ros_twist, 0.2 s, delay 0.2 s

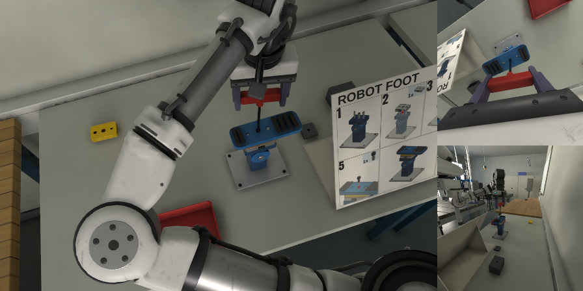R 631 -96 274, 0 0 -100, 52 86 0, 75. Base. Camera 330 163 785, 45 -23 -86, -57 -82 -8

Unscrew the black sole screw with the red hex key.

twist: {linear: {x: 0.002, y: -0.001, z: -0.006}, angular: {x: -0.03, y: -0.01, z: 2.00}}
gripper: {position: 0.066}
cmd_vel: {linear: {x: 0.000, y: 0.000}, angular: {z: 0.00}}
